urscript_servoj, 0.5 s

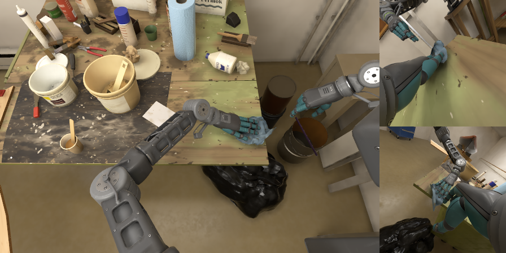R joints 59 62 -63 104 109 -65 -54, 487 -207 896, 1 9 -100, 8 99 9, 43, tips 15 7 125, 15 86 125, 6 44 74, -10 40 66. L joints 58 34 -77 85 106 -53 -72, 512 30 770, 7 -19 -98, 21 96 -17, 30, tips 56 -104 74, 27 -144 96, 4 -154 101, -18 -147 96. Torso joints 358. Base. Camera 145 215 1587, 46 -3 -89, -13 -99 -4
servoj([1.0225, 1.0865, -1.0931, 1.8188, 1.9047, -1.1352, -0.9456]) # right
rq_move(140) # right
set_thumb([0.015, 0.007, 0.125]) # right
set_index([0.015, 0.086, 0.125]) # right
set_middle([0.006, 0.044, 0.074]) # right
set_ring([-0.010, 0.040, 0.066]) # right
servoj([1.0078, 0.6021, -1.3378, 1.4769, 1.8492, -0.9336, -1.2591]) # left
rq_move(176) # left
set_thumb([0.056, -0.104, 0.074]) # left
set_index([0.027, -0.144, 0.096]) # left
set_middle([0.004, -0.154, 0.101]) # left
set_ring([-0.018, -0.147, 0.096]) # left
set_torso([0.358])
set_base([0.000, 0.000, 0.0000])

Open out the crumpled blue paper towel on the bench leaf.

servoj([1.0213, 1.0874, -1.0937, 1.8234, 1.9040, -1.1326, -0.9423]) # right
rq_move(141) # right
set_ring([-0.010, 0.040, 0.067]) # right
servoj([1.0250, 0.6065, -1.3686, 1.4863, 1.8057, -0.9506, -1.2227]) # left
rq_move(215) # left
set_index([0.027, -0.143, 0.097]) # left
set_middle([0.009, -0.133, 0.119]) # left
